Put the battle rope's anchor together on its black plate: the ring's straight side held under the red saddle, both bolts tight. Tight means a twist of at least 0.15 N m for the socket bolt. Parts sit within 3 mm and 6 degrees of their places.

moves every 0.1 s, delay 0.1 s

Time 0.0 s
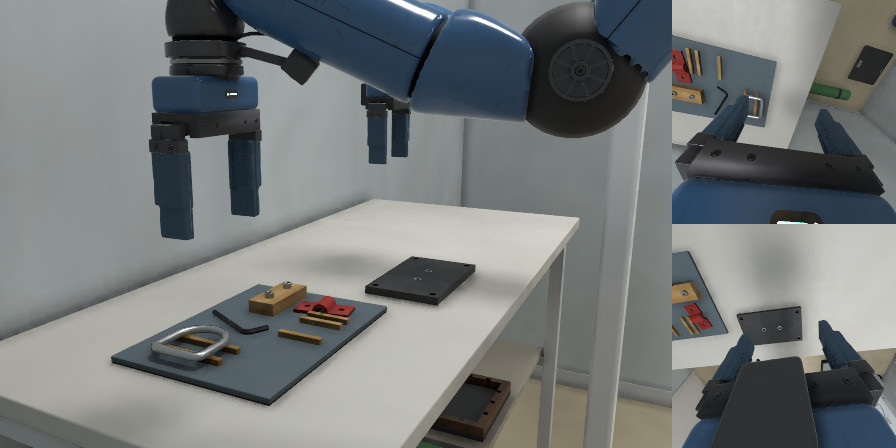C513 R522533514500600500542500591094e590496479 L471533392500600500457500410094e544499370

hold
R500502500 L500502500
R500507500e500508500 L500507500e500508500
R500514500e500516500 L501514500e500516500
R500520500e500520500 L500520500e500521500
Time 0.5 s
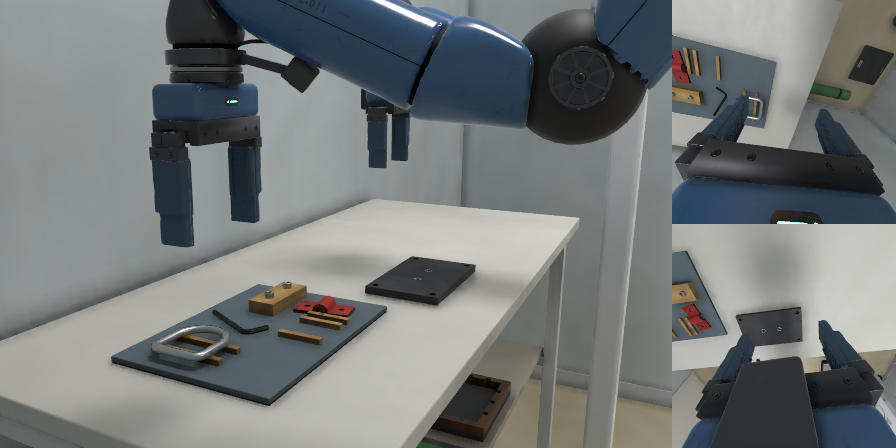C513 R522537514500600500542500591094e590500479 L472537392500600500457500410094e545503370

R500525500e501521499 L500525500e501521500
R500525500e501521499 L500525500e501521499
R500520500e500520500 L500521500e500520500
R500519499e500520500 L500520500e500520500
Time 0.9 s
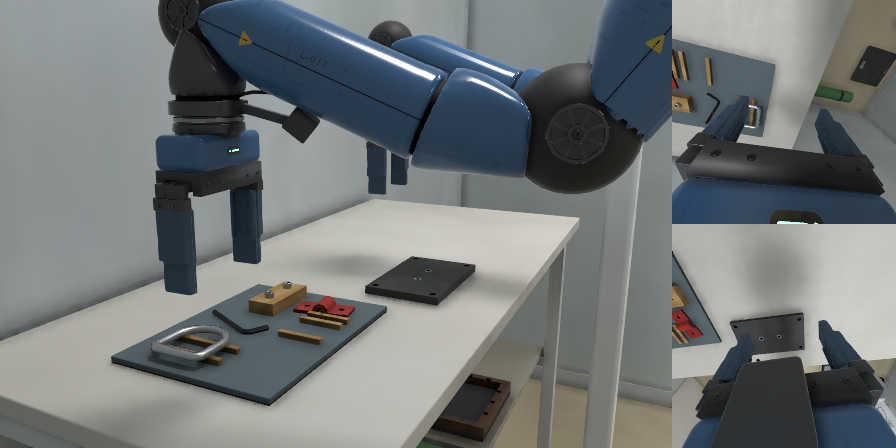C513 R522547514501600500542500591094e591509478 L471547392501600500457500410094e545512370

R500519499e500520500 L500519500e500520500
R501520500e500520500 L500519499e500520500
R501520500e500520500 L500519500e500520500
R500519500e500520500 L500519500e500520500
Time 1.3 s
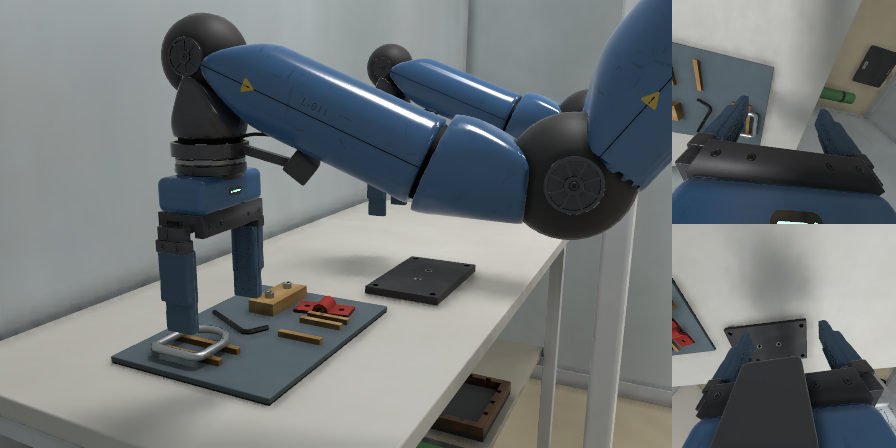C513 R522557514501600500542500591094e591518478 L471556392500600500457500410094e545521370

R500518500e500520500 L501518500e500520500
R500515500e499519501 L500515500e499519500
R500509500e499515501 L500509500e498515501
hold
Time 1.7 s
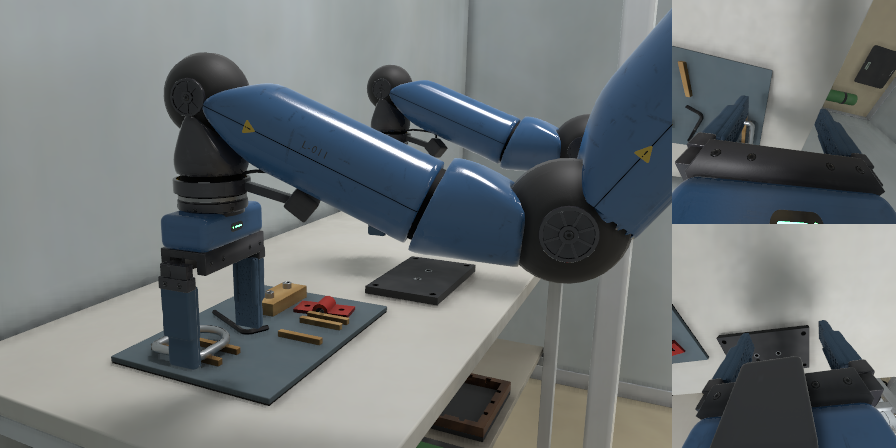C513 R522563514500600500542500591094e590526479 L471563392500600500457500410094e544529370

hold
hold
hold
hold
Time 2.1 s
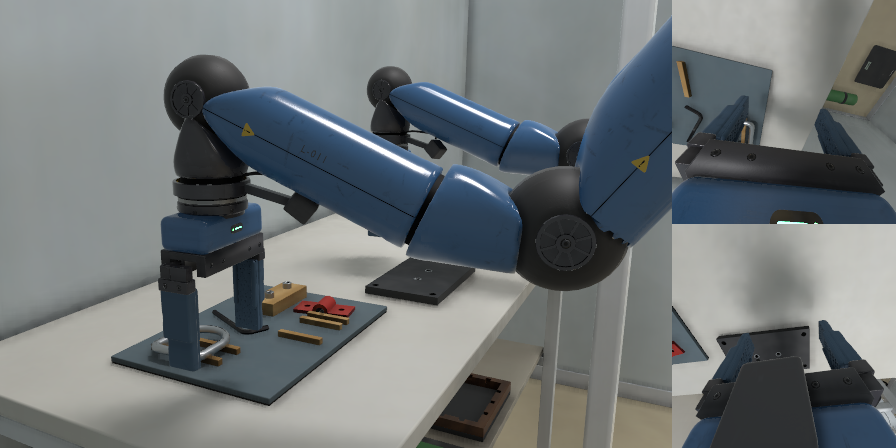C513 R522563514500600500542500591094e590526479 L471563392500600500457500410094e544529370

R502500502500499501500 L499500502500500500460
R504499505499497502500 L498500504500500500460
R506499509499495504500 L496500507500500500460
R509499514498493505500 L494501510500501500460
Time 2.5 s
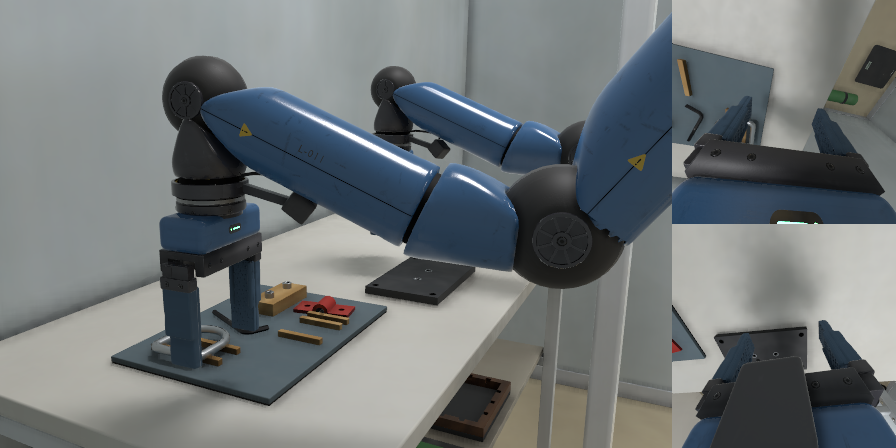C513 R524563516497600499538502592094e592527479 L470563394501600500457500410071e543528371

R511499517497491507500 L491501512500501500461
R512498519497489508500 L489502514
R514497522497487509500 L489503515
R515496524497487509500 L489503515500501501500
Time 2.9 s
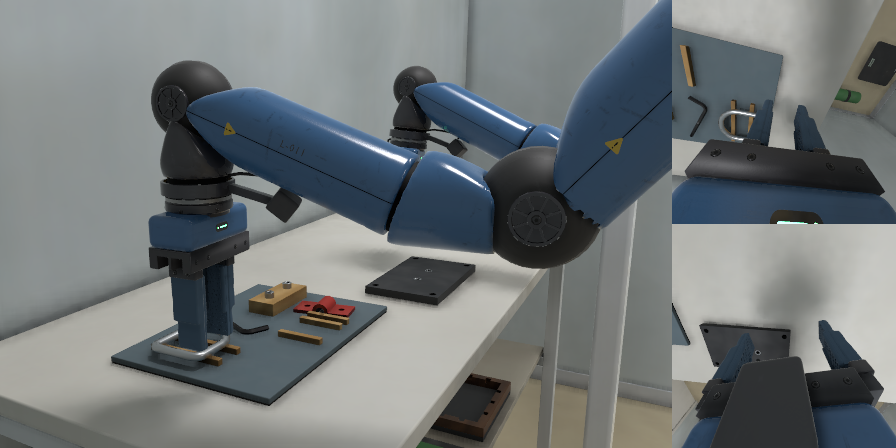C513 R528562523488599494524509597094e596529482 L466564399501600500457500410032e540525374

R515497523497487509500 L489502516
R515498522497487510500 L489502517500501500500
R516498522497487510500 L487501516
R516497522497487509500 L487501515501501500500
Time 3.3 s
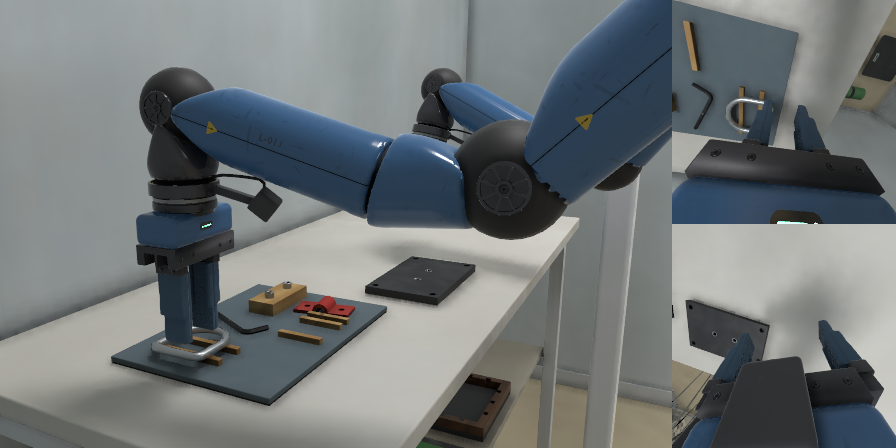C513 R535561535474595483499517599094e604530490 L460565407501600499455500411032e534519379

R515497521497488509500 L489501515
R514497520497490508500 L490501513
R512497517498491506500 L492501511500501501500
R509498512499493505500 L493501508
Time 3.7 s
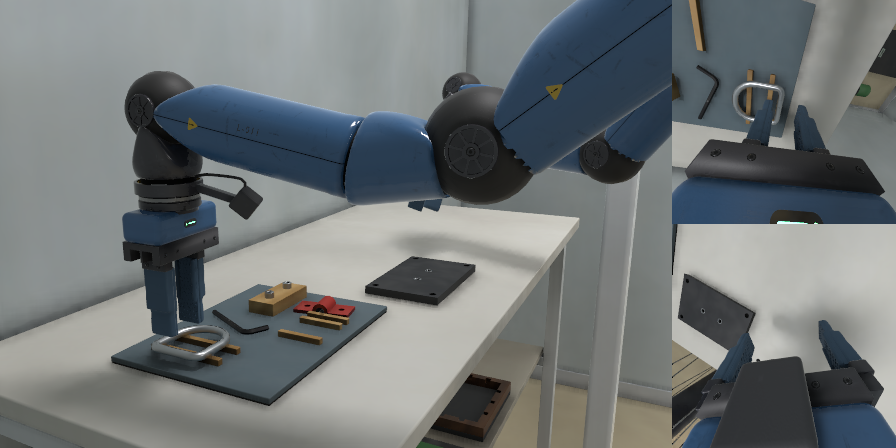C513 R541560544466591474480520596094e607527497 L456566413500600500454500411032e529513382

R506499507499496504500 L495501505
R504500504499498502500 L497500503500500500500
R502500502
hold
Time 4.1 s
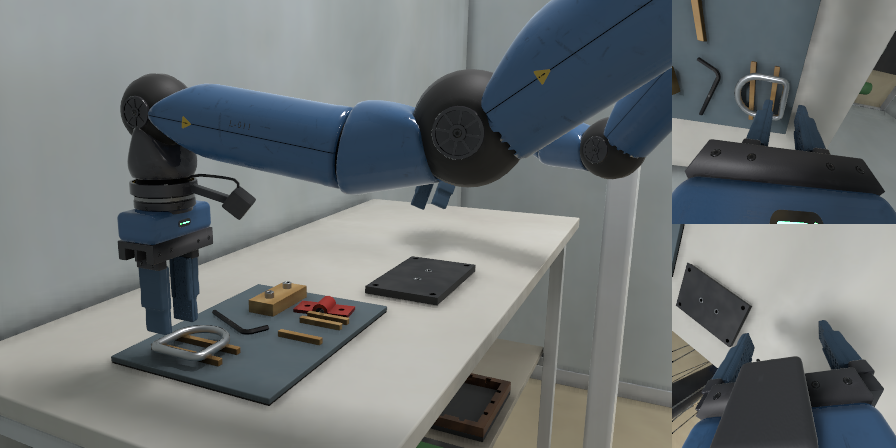C513 R543560546464589471475520595094e608527499 L454566414500600500454500411032e528510383

hold
L500502500500500500503
L500504501500500500496
R500499500500499500500 L500506501
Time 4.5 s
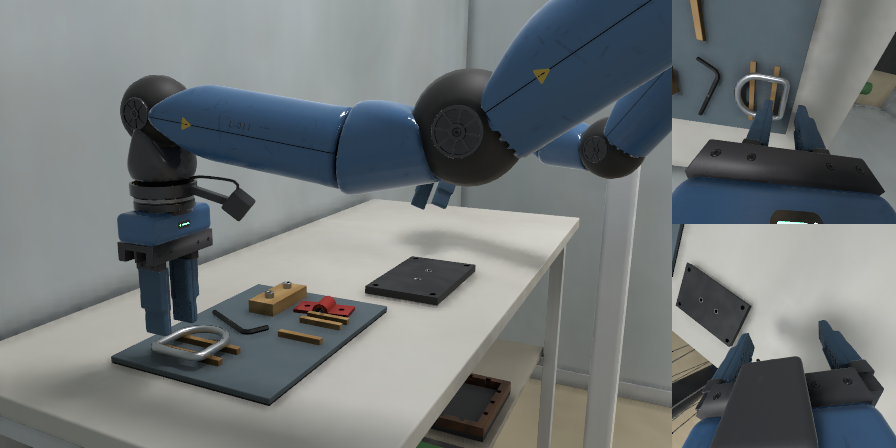C513 R543560546464589472475520595094e608527499 L454567414500600500454500411032e528510383

L500509501500500500492
R500500500 L500511500
L501512500500500500496
L501511500
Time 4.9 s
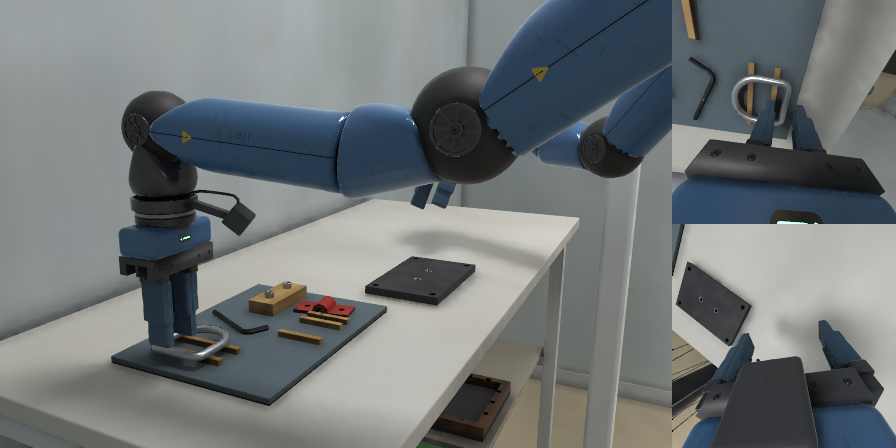C513 R543560547464589471474520595094e608526499 L454572415501600500454500411026e528510384

L501509500
L500507500
L500505500
hold
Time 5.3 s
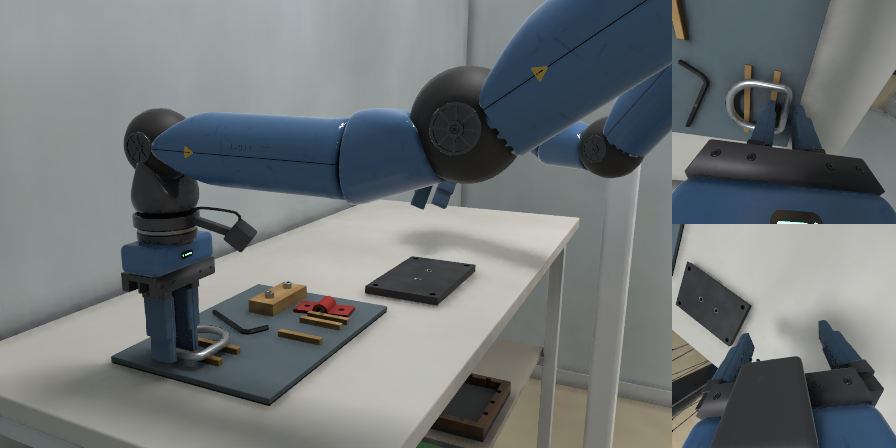C513 R543560547464589471474520595094e608526499 L454576415500600500454500411026e527510384

L500500500500500500503
L501499500500500500474
hold
hold
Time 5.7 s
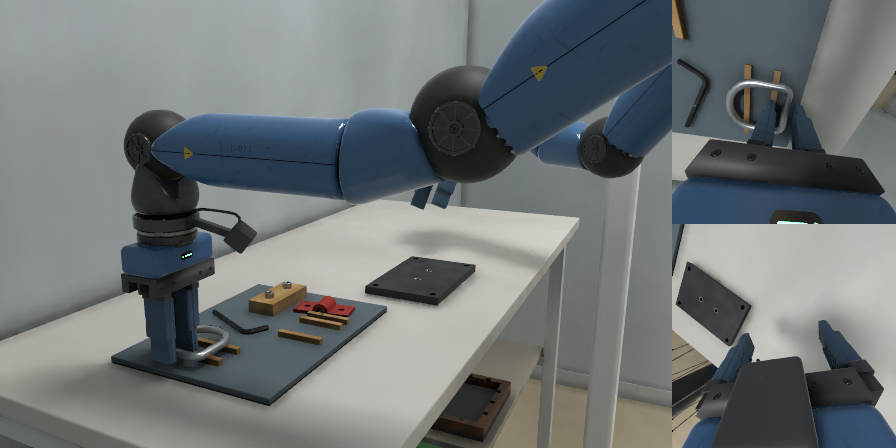C513 R543560546464589471474520595094e608526499 L454576415501600499454500411029e528510384

L500500500
hold
hold
hold
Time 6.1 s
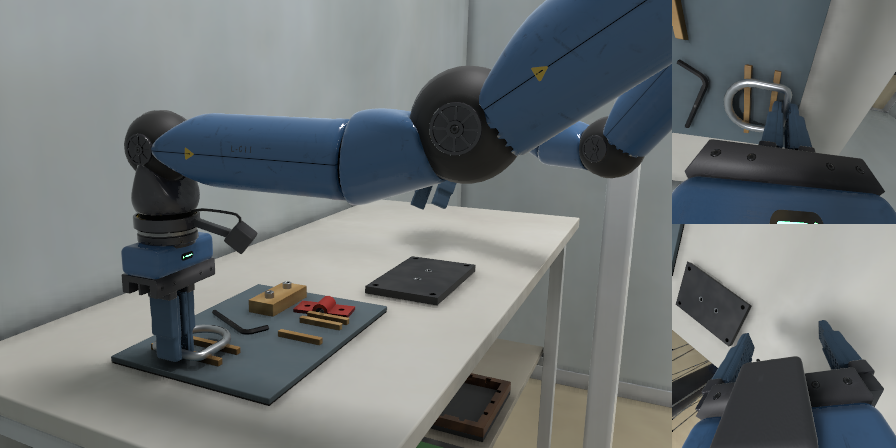C513 R543560546464589471474520595094e608526499 L454576415500600499454500411010e528510384

hold
L500497499
L500493499
L499486500
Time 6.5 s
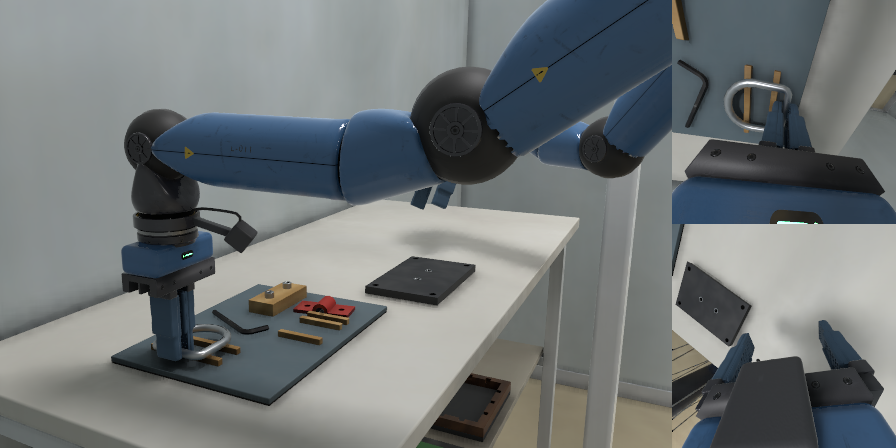C513 R543560547464589471474520595094e608526499 L454575415500600499454500411009e528510384

L500480500
L503477503
L508478507
L516483516
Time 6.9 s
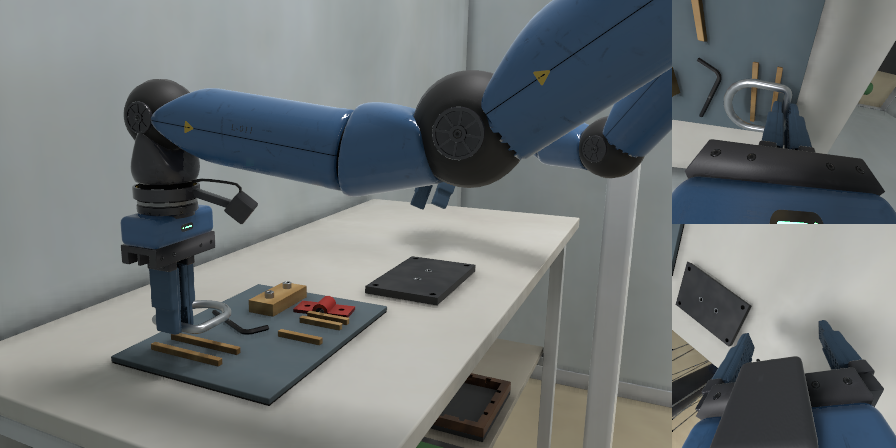C513 R543560546464589471474520595094e608526499 L456565416500600500454500411009e529511384

L524491523
L530497528
L532499530
L533499529
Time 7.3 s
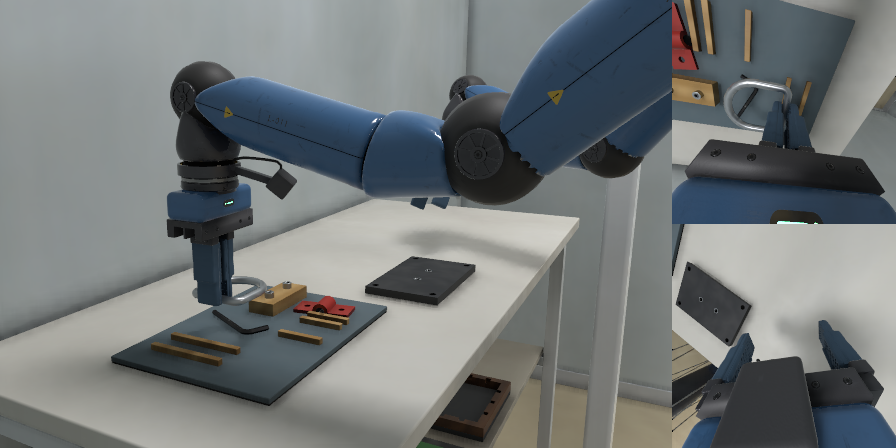C513 R543560547464589471474520595094e608526499 L468563428500600499454499411009e536516389

L534499528
L534498529501501500500
L533498530
L532499530
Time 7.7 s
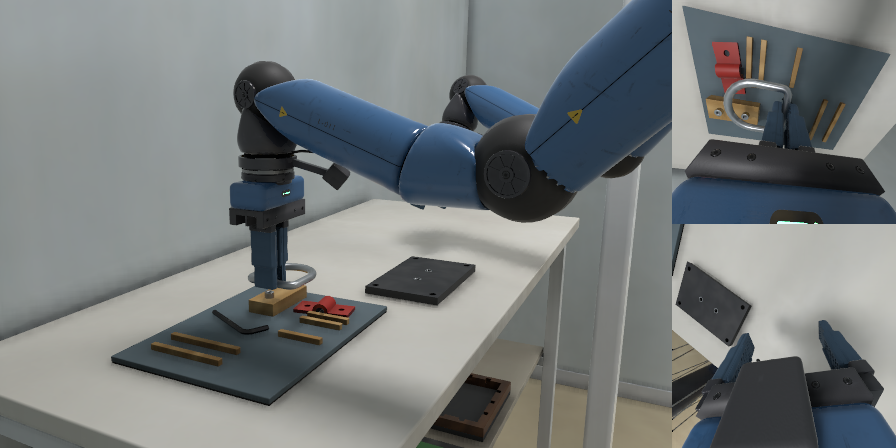C513 R543560546464589471474520595094e608526499 L483563441500600500453500412009e545521394

L531499529
L532500530
L532500531
L532500532
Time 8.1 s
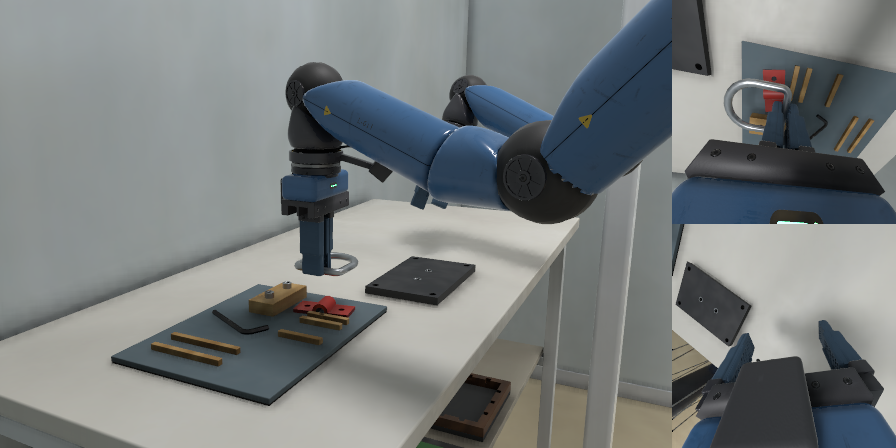C513 R543560547464589471474520595094e608526499 L495563454500600500453500412009e550522398

L532499532
L531499531
L530499530
L531498529500501499500
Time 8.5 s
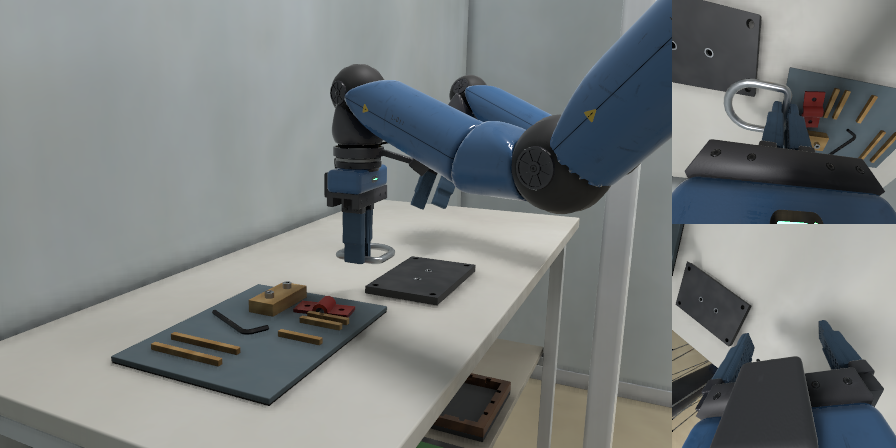C513 R543560547464589471474520595094e608526499 L509563468500600500453500412009e556521404

L531498529
L532499528
L532498528
L530501527
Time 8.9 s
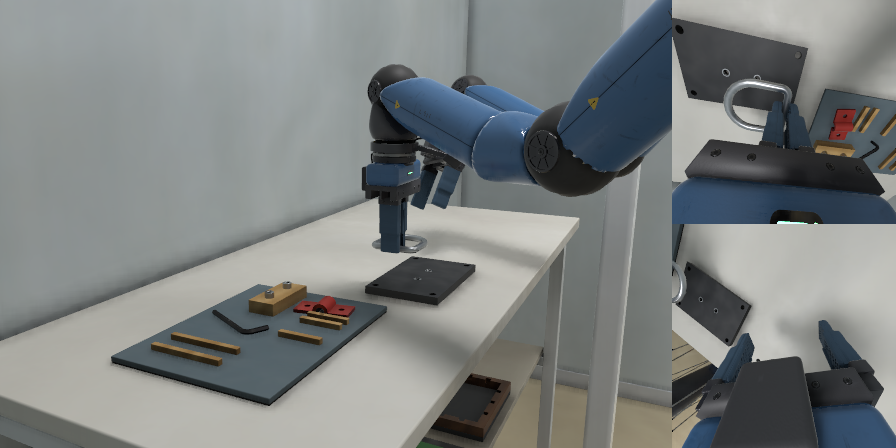C513 R543560547464589471474520595094e608526499 L524563482501600499452499412009e562517414

L526505525
L519511519
L513516512
L507518506
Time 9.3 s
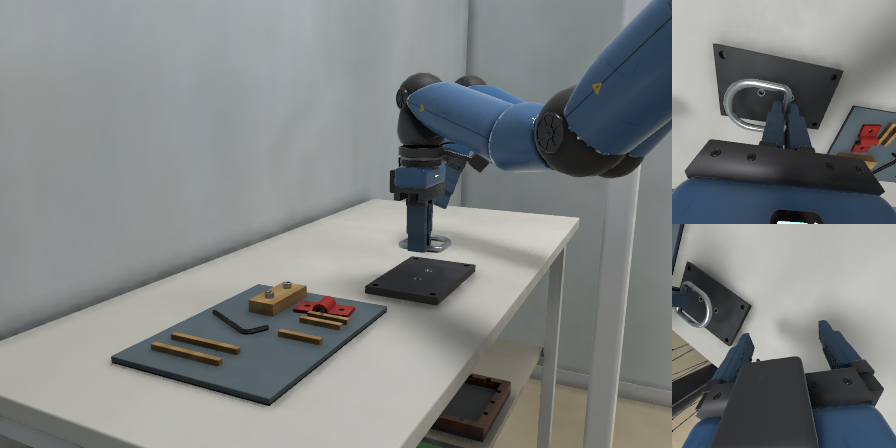C513 R543560547464589471474520595094e608526499 L533568491501600499452499412009e566513419

L504516503
L502511502
L502506501
L501502501
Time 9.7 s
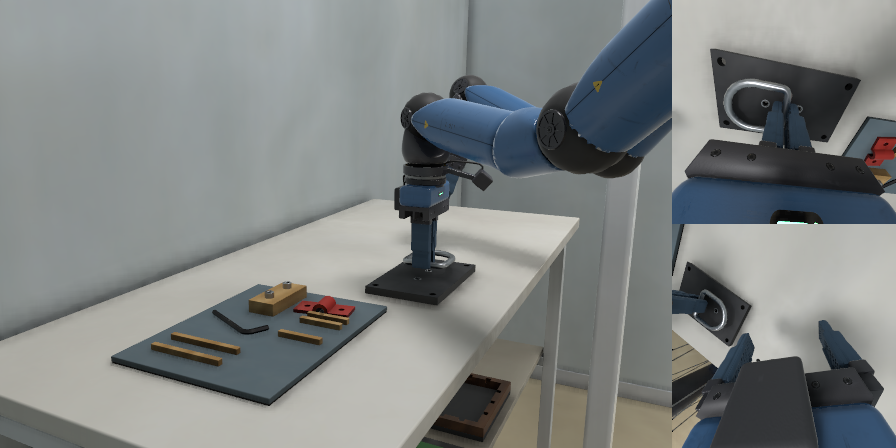C513 R543560547464589471474520595094e608526499 L534573492501600499452500412009e566513419

hold
L500499500
hold
hold
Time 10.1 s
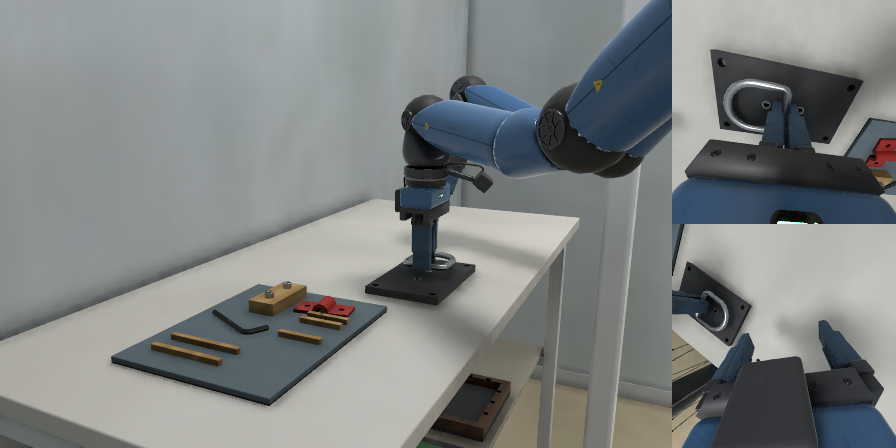C513 R543560547464589471474520595094e608526499 L534574493501600499452500412009e566513419

L500500500
L500501501
L500501501
L500501501
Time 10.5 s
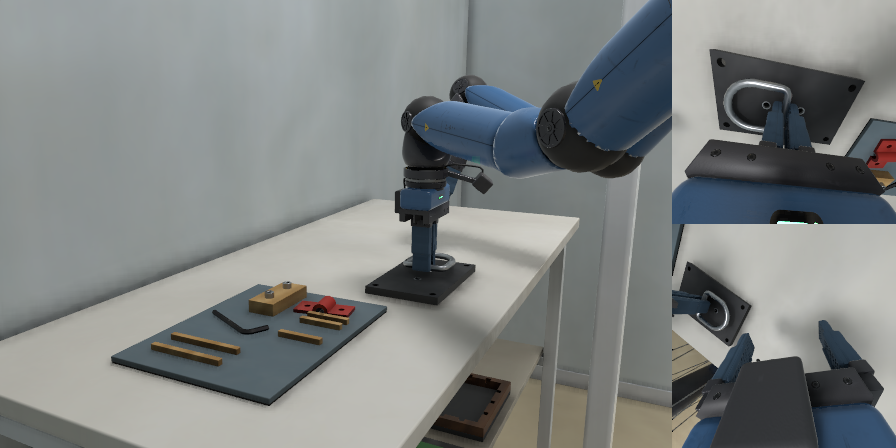C513 R543560547464589471474520595094e608526499 L534574493501600499452500412009e566513420

L500502501501499500500
L501502500
L501502499
L501502500
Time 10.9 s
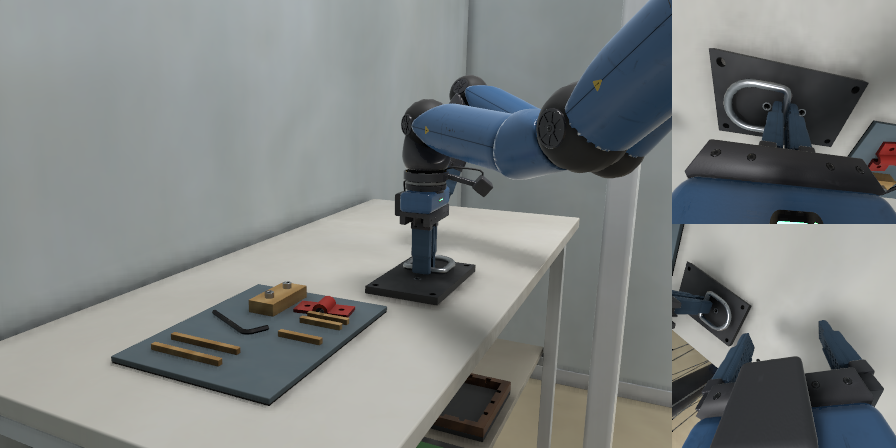C513 R543560547464589471474520595094e608526499 L535576493501600500453500412009e566513419

L500502500
hold
L500500500
hold
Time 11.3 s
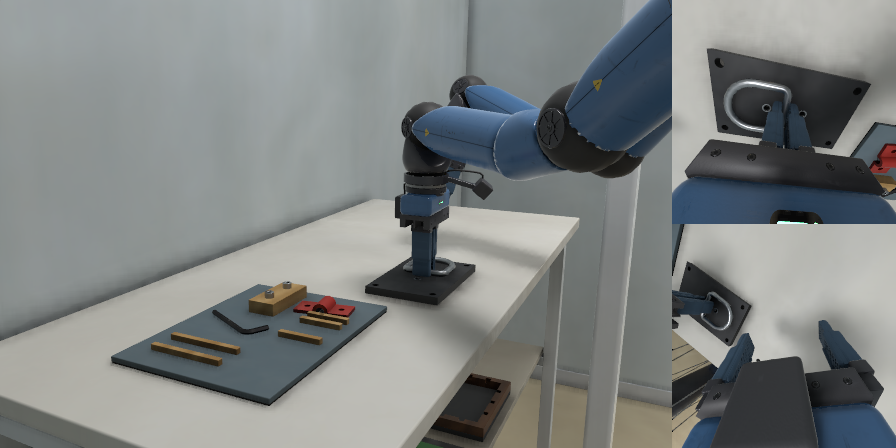C513 R543560547464589471474520595094e608526499 L534576493501600500453500412009e566513420

hold
L500500500500500500517
hold
hold
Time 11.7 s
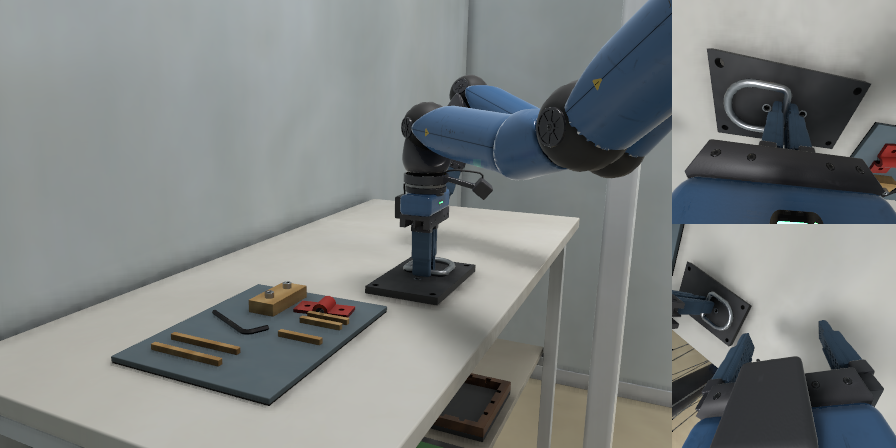C513 R543560546464589471474520595094e608526499 L534576493501600500453500412009e566512420

hold
hold
hold
hold
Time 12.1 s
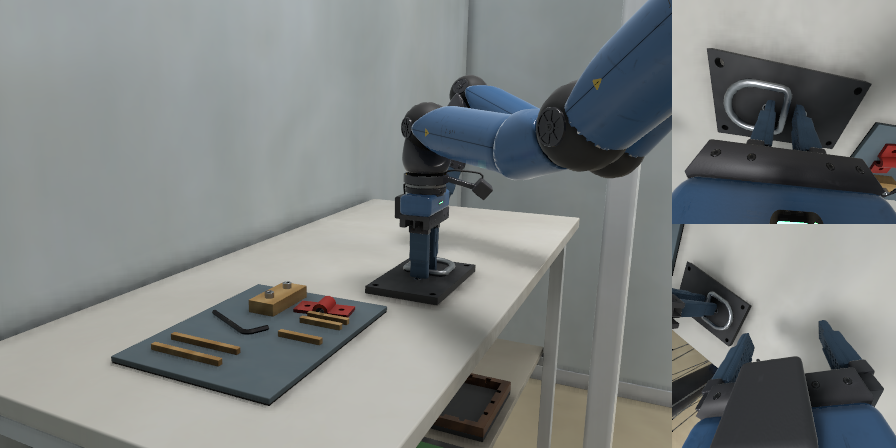C513 R543560547464589471474520595094e608526499 L534577493501600500453500412026e566513420

hold
L500496500
L500491500
L501485500
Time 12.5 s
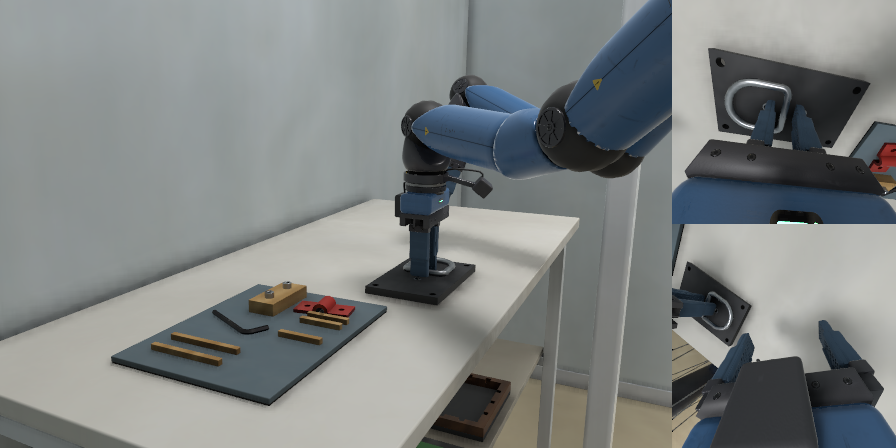C513 R543560547464589471474520595094e608526499 L534575493501600500453500412026e566513420

L501481499500501500500
L496479495499505500500
L490481490499510500500
L486488487500514500500
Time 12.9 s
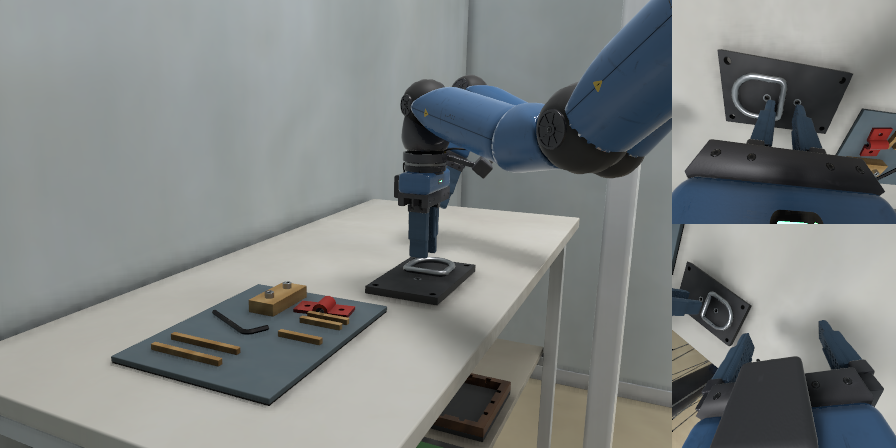C513 R543560547464589471474520595094e608526499 L533566491501600500446500416026e565513419

L483495485500516500504
L483498485500516500500
L485499485500516500507
L486500485500516500500
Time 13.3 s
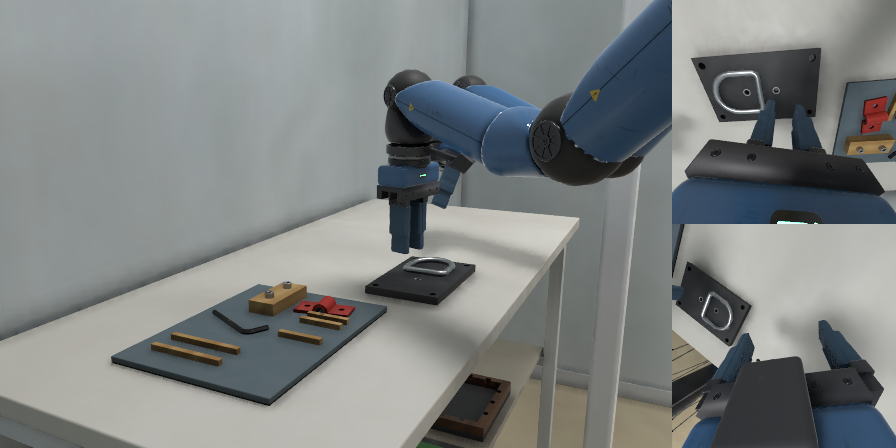C513 R543560546464589471474520595094e608526499 L526565485501600500429500429026e563516415

L486500485500516500509
L484499485500516500500
L483500484500516500504
L482499484499516501500
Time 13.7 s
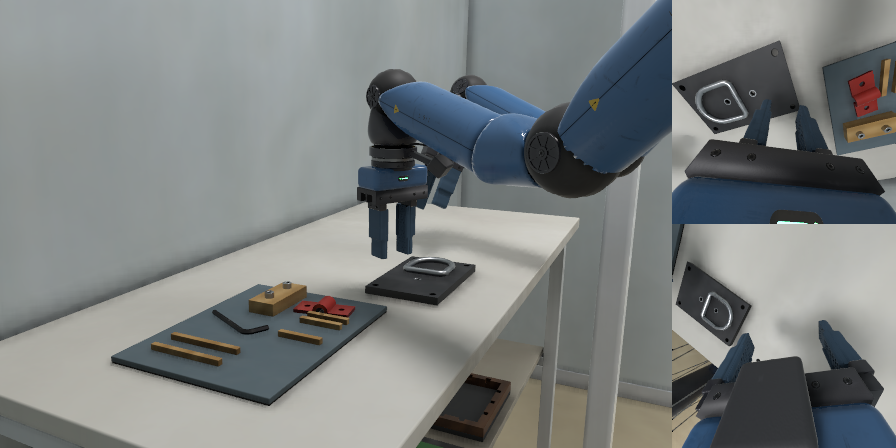C513 R543560547464589471474520595094e608526499 L518565478501600500412501452040e560519410

L483499484499516501500
L484499484500517500500
L485501484500517500500
L485501484500516500500
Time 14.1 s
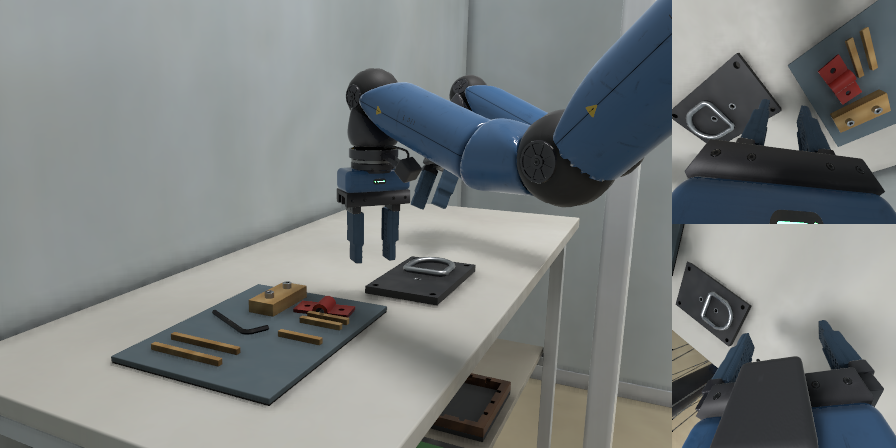C513 R543560547464589471474520595094e608526499 L512564471500600500404500473040e558520407

L485500484500516500500
L485499484500516500500
L484499484500516500500
L484499485500516500500
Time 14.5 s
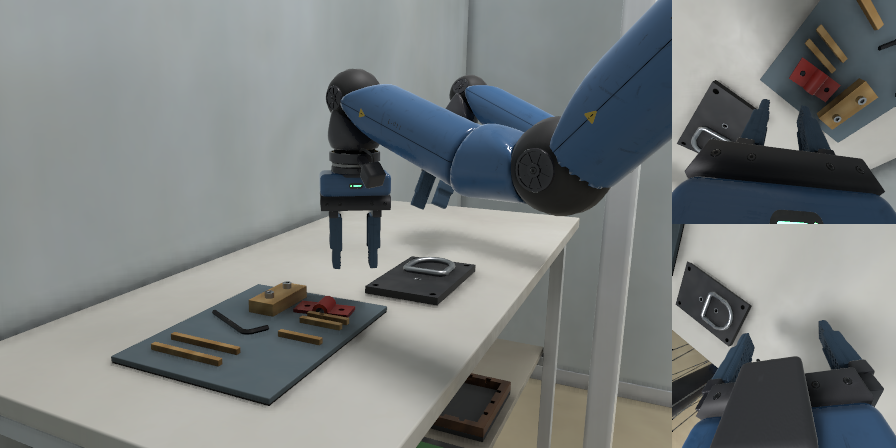C513 R543560547464589471474520595094e608526499 L504564463500600500400500501040e554521403

L484500485500516500500
L485501486500515500500
L486502488500513501500
L489504491500511501500
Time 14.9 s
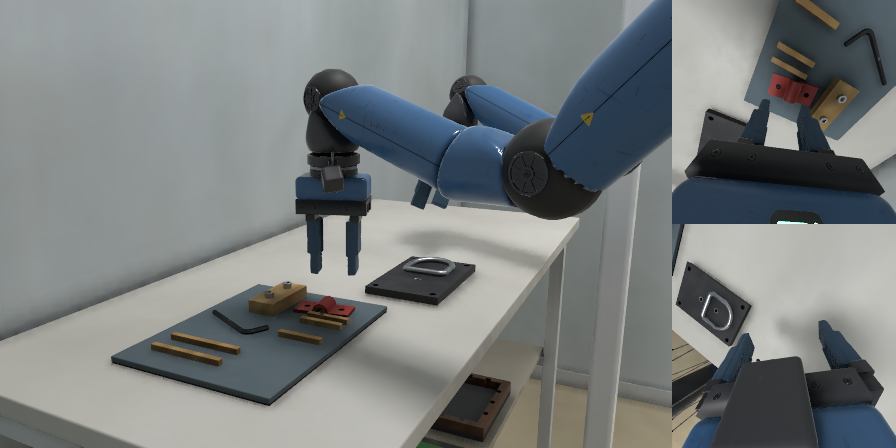C513 R543560547464589471474520595094e608526499 L497565457500600500403500524040e552521400

L493506493499508500500
L497507497
L499506500500501500500
hold
